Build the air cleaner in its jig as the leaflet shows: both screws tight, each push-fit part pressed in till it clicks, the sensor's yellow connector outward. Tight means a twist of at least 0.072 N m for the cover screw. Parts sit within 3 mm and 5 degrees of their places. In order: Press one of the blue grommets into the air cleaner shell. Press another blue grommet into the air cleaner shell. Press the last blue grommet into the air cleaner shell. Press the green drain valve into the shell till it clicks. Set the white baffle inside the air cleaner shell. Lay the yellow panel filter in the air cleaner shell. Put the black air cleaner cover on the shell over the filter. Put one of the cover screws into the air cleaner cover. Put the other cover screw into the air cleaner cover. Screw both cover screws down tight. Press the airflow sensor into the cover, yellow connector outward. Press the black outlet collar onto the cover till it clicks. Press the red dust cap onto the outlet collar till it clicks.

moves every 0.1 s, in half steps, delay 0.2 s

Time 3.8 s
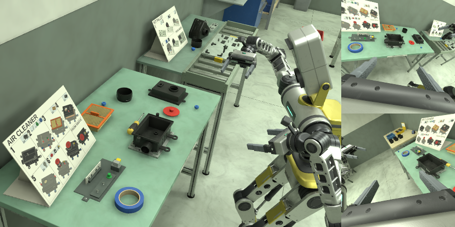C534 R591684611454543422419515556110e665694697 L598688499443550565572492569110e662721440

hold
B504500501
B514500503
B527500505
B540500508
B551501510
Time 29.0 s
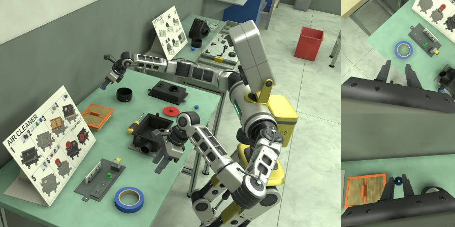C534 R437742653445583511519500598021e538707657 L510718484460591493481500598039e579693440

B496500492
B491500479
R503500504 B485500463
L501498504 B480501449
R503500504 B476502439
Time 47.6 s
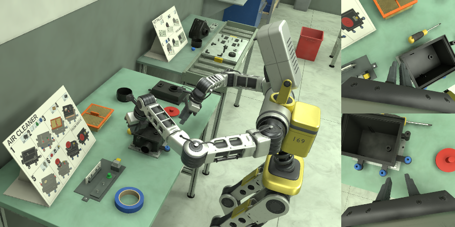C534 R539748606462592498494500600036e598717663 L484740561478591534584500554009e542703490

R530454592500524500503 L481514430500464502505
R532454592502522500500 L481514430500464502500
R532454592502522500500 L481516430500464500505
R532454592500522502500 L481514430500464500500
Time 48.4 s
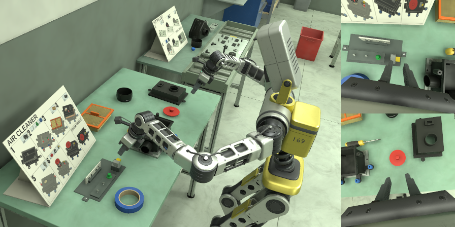C534 R554728646462592511528500596039e622708683 L476746531463591518543500590028e549705474

R526464572502518500500 L478530451500464502500
R518474553502514500500 L477536468500466500500
R510484533500508500500 L480540481500472500500
R505492515500504500500 L484532491498480500500
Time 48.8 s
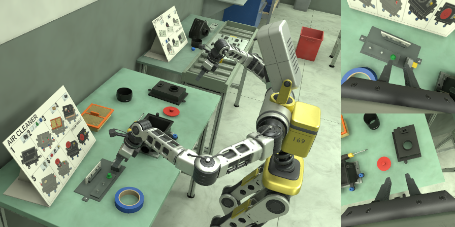C534 R560719663464592517541499591039e632703688 L471752519458591507517500599031e551705471

L489520496498486500500
L494510501
hold
hold
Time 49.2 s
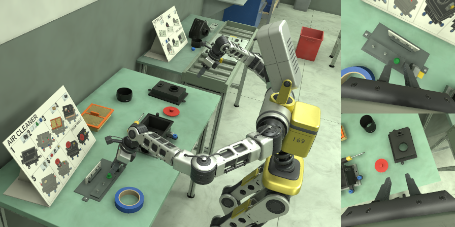C534 R561717666464592518544500590039e635702688 L468758518458591501503500600031e549707475

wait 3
R502500500 L500498498
hold
hold
R500500500
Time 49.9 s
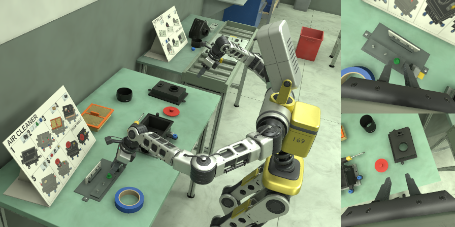C534 R561717665464592518543499590039e635702688 L468758517458591501503501600031e549707475

hold
L498502500
L496510499
L494518499502500500500
L491526498
L487530498
L489528498
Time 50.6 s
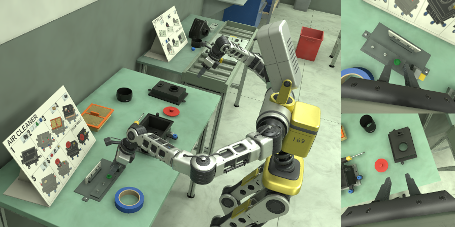C534 R561717665464592518544499590039e635702688 L467760517458591501503500600031e549708475

L492520500
L496510501
L498504500
hold
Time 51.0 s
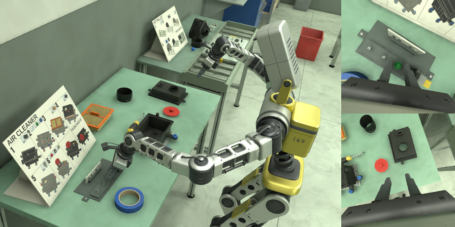C534 R561717665464592518544499590039e635702688 L465765517458591502503500600031e548710477

L500500500
L500500500500500500469
hold
hold
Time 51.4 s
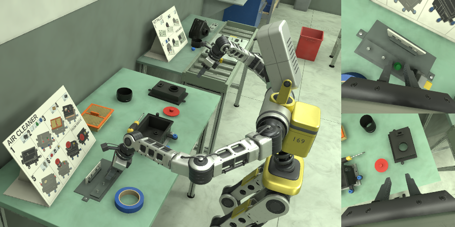C534 R561717665464592518543499590039e635702688 L464766517458591502503500600031e548710478

hold
hold
hold
L500486500
L503470504
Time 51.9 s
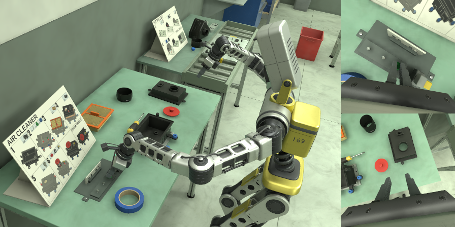C534 R561717665464592518544499590039e635702688 L464766517458591502503500600009e548710478

L509450517500504500500
L519434535500510500500
L529426554500516500500
L538424568500520500500
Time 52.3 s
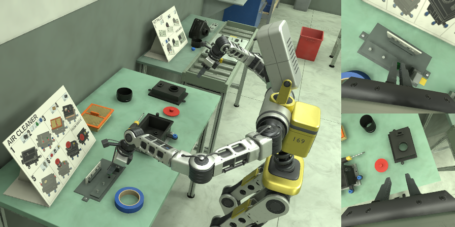C534 R561717665464592518544499590039e635702688 L465760518458591502504500600009e548708477

L541430576500522500500
L544436579500524500500
L547448587500524500500
L550458592500524500500
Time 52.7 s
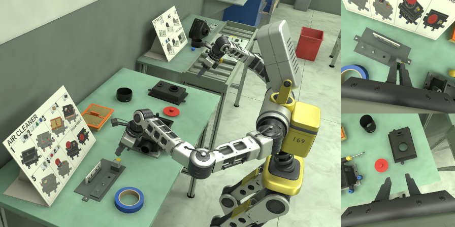C534 R561717665464592518544499590039e635702688 L473744532458590508518500598009e547703478

L551474596500524498500
L553486596500522498500
L553496598500522500500e482492546
Re507494503 L555502597500522500500
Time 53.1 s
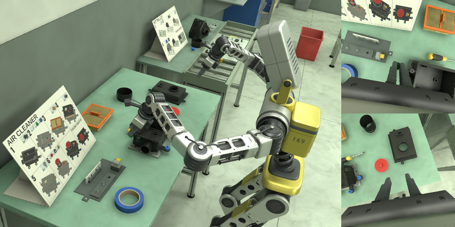C534 R561717665464592518544499590039e635702688 L484734551460591515535500594009e544700484

L555510597502522500500
L553514598502522500500
L553518598500522500500
L553524594500522500500
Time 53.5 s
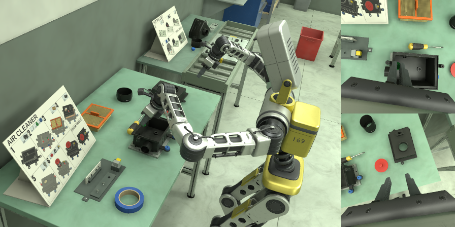C534 R561717665464591518544499590039e635701689 L496734573463591521550500586009e541700495

L546538581500520500500
L534552563500514500500
L519566535502508500500
L506570511
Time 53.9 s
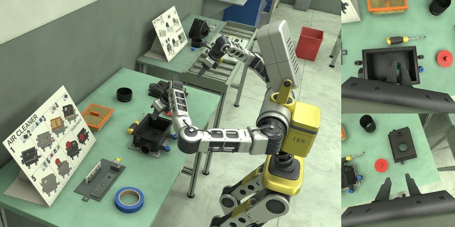C534 R561717665464592518544499590039e635701689 L507740592467591526563500577009e539702508

L500558500
L500538498
L500518500
hold
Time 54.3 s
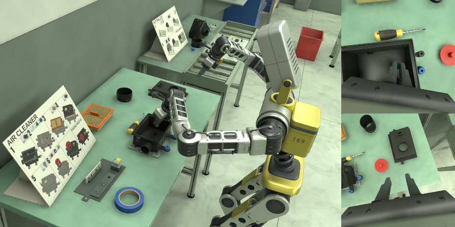C534 R561717665464592518543499590039e635701689 L509754597468591528566500575009e539709511

L500500500
hold
L500502498
L500510498
L500518498498500500500
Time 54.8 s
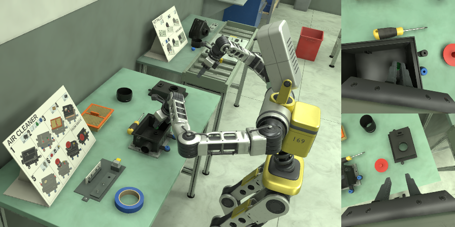C534 R561717665464592518544499590039e635701689 L510756597468590528566500575010e540710511

L500522498
L502520500
L502516500
L500510500
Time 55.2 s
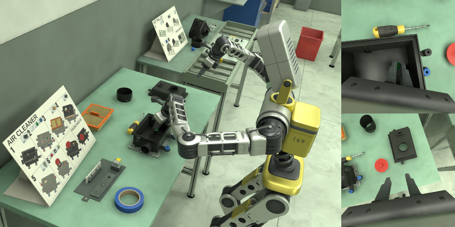C534 R561717665464592518544499590039e635701689 L509760597468591528566500575010e540712511

hold
hold
L500514498
L500520498
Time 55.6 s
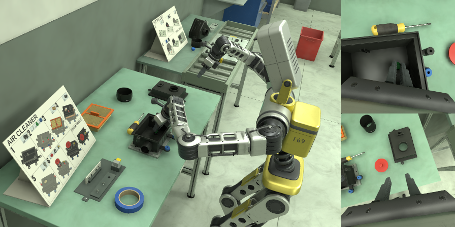C534 R561717665464591518544499590039e635701689 L510761597468590528566500575011e540713510

L500526498
L500530500
hold
L500520498
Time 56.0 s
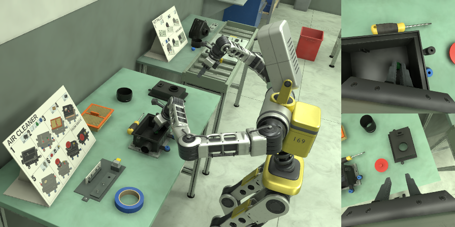C534 R561717665464591518543499590039e635701689 L510763597467590528566500575011e540713510

L500512498
L500502498
hold
L500500500
hold
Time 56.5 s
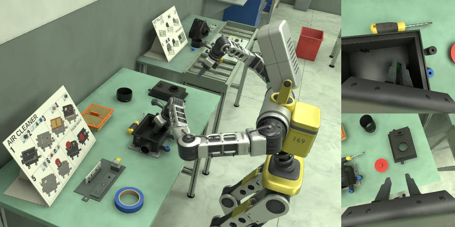C534 R561717665464592518544499590039e635701689 L510763597468590528566501575011e540713510

hold
L500500498500500498513
hold
L500500500
hold
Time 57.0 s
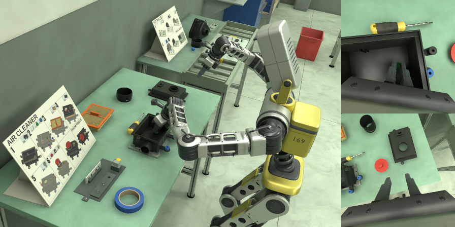C534 R561717665464592518544499590039e635701689 L510763597468591528566500575024e540713510

hold
hold
L500486500
L500468500
L500442500
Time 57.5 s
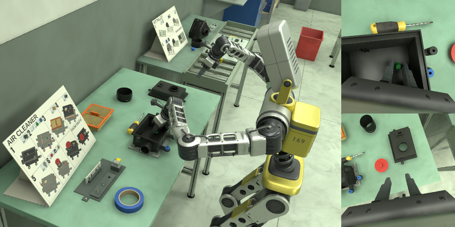C534 R561717665464592518543499590039e635701689 L510763596469591527566500575024e540713511

L500424500
L500414500
L500414500
L500434500
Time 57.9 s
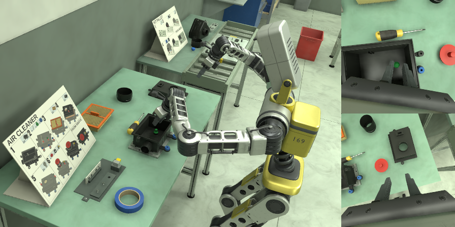C534 R561717665464592518543499590039e635701689 L510749596469591528566500575024e539708511

L500458500
L500482500
hold
hold
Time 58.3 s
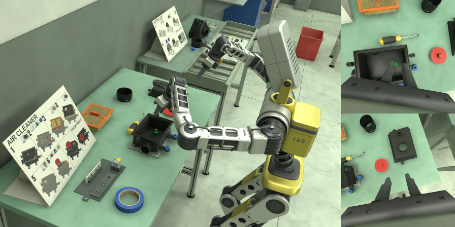C534 R561717665464592518544499590039e635701689 L510737596469591528566500575024e539701512

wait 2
B504500500
B515500499
B529500499
B543500498
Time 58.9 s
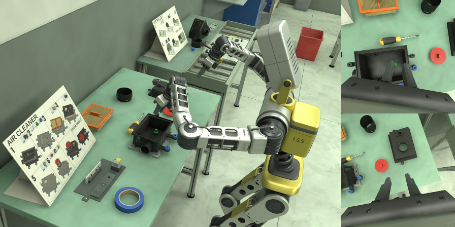C534 R560717666464591518544499590039e635701689 L509736597469591528566500575024e538701512

B553500497
B557500496
B556500497
B550500497
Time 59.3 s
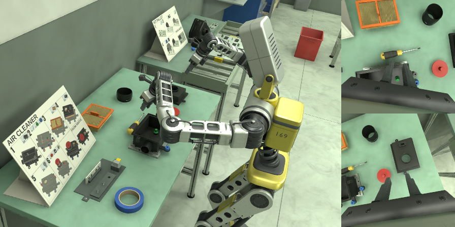C534 R543717673464591518544499590039e620701695 L491736605469591528567500574024e522701519

B540500498
B526500499
B511500499
L504496499
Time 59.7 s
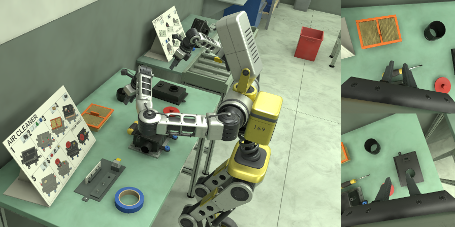C534 R524718682465592518545499589039e600701703 L472737613469591528567500574024e501701528

hold
hold
hold
hold
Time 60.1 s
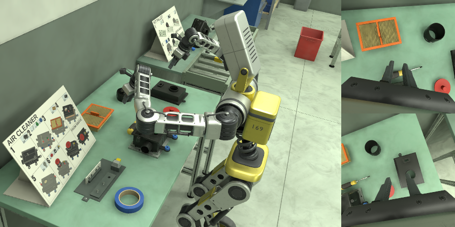C534 R524717682464592519545499589039e598701704 L471736614469591528567500574024e499701529

hold
L495502487500492500500
L492504469500484498500
L485508442498470498500
L478510419497454496503
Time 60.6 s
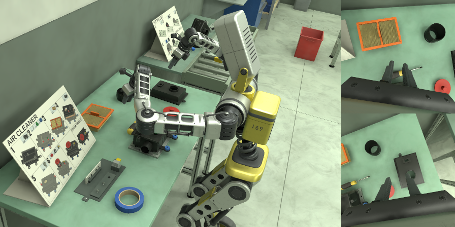C534 R524717682464592519545499589039e598701704 L471737613469591527566500575024e499701528

L475512401499444494500
L473512391499440494500
L474512387497440494500
L475514389497440494500
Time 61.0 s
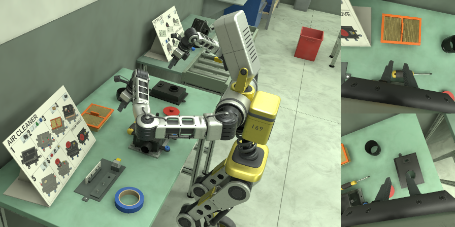C534 R524717682464592519545499589039e598701704 L466739597464592516539499592027e499702519

L475514389499438494500
L475514389501438496500
L475512389501438496500
L477512388501438494503
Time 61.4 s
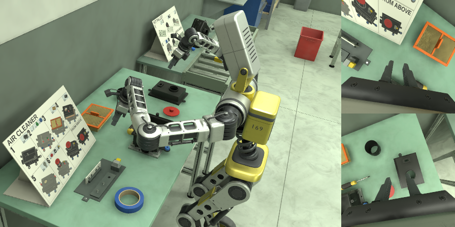C534 R524717682464592519545499589039e598701704 L461741572465594498494500600027e502703506

L477512390501440494500
L477514392501440496500
L478516394503438495500
L478520398503438495500
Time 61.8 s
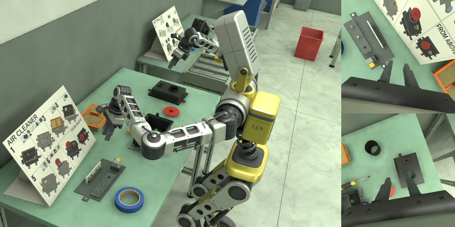C534 R524717682464592519545499589039e598701704 L455744548473595485450500587030e506704495

L483536414504440497500
L488550435504446497500e508508488
L491546463502460500500
L495532485500476500500
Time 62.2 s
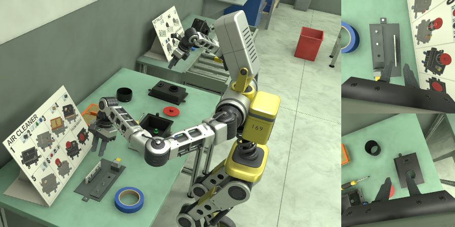C534 R524717682464592519545499589039e598701704 L451749527485596477416500555030e510705489

L499518496
L500504498500498500500
hold
hold
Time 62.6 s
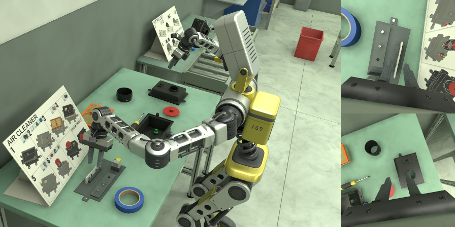C534 R524717682464592519545499589039e598701704 L449757521491597476407500536030e510707489

hold
hold
hold
L502500502
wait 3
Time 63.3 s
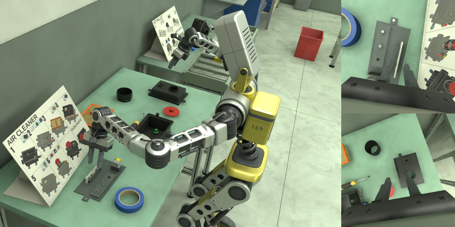C534 R524717682464592519545499589039e598701704 L450757522490597476407500536030e510707489

L497510496
L497520493
L496530491
L496534489
L496530491
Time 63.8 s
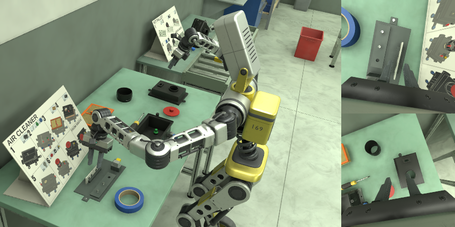C534 R524717682464592519545499589039e598701704 L449759521491597476407500536030e510707489

L497524494
L500512498
L500504500
hold
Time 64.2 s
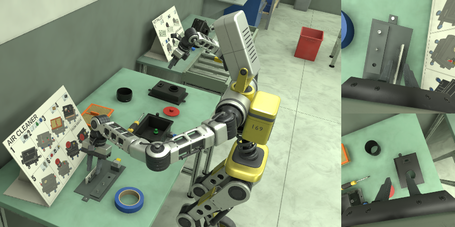C534 R524717682464592519545499589039e598701704 L449765519491597476407500536030e511710489

L500500500500500500470
hold
hold
hold
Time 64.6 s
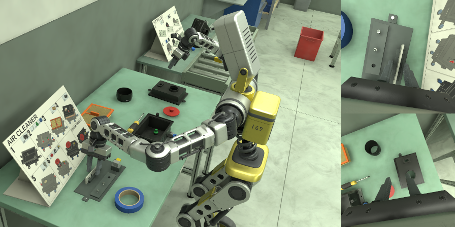C534 R524717682464592519545499589039e598701704 L449766519491597476407500536015e511710488

hold
hold
L500486500
L502470502
L508448511500506500500
